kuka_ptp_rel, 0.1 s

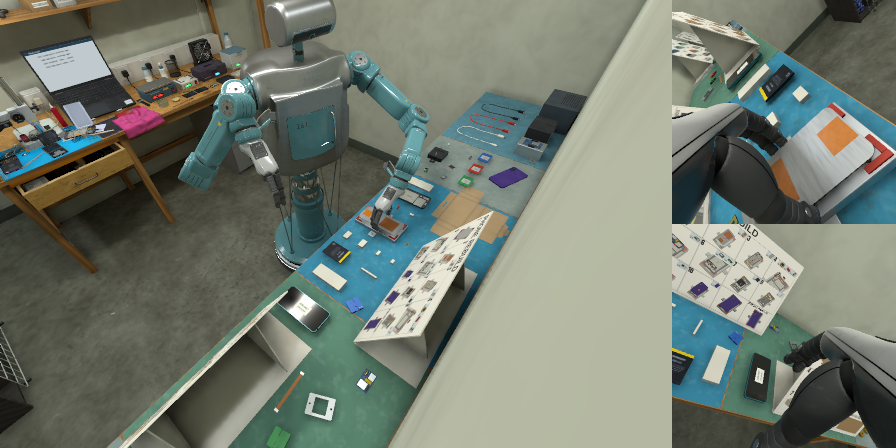R joints 66 45 -20 121 55 -115 39, 488 -289 299, 0 0 -100, 100 0 0, 96, tips 15 -12 123, 21 106 124, 4 106 125. L joints 64 28 -65 83 75 -58 -26, 538 68 32, 0 0 -100, -35 94 0, 71, tips 16 -5 125, 21 -91 125, 4 -90 125. Torso joints 279. Base. Camera 1135 -442 846, -60 32 -73, 49 87 -2

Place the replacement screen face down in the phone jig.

L: PTP_REL {A1 -0.06, A2 -0.19, A3 -0.06, A4 -0.20, A5 -0.11, A6 0.10, A7 -0.02}
L: GRIP(55.5)
